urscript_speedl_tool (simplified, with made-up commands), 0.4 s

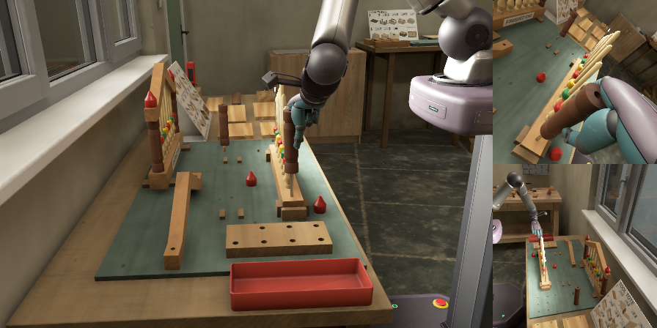R 105 307 965, -7 99 11, -12 -12 99, 21, tips 16 28 124, 23 68 125, 6 60 124, -10 43 56, -22 42 51. Base. Camera 510, -1 35 94, 100 3 0

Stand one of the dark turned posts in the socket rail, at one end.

speedl(in_tool([-0.001, 0.000, 0.009, 0.00, 0.00, 0.00]), a=5)
rq_move(240)
set_thumb([-0.001, -0.004, 0.002])
set_index([0.001, 0.004, 0.002])
set_middle([0.000, -0.002, -0.003])
set_ring([0.000, 0.000, 0.000])
set_little([0.000, 0.000, 0.000])
set_base([0.000, 0.000, 0.000])
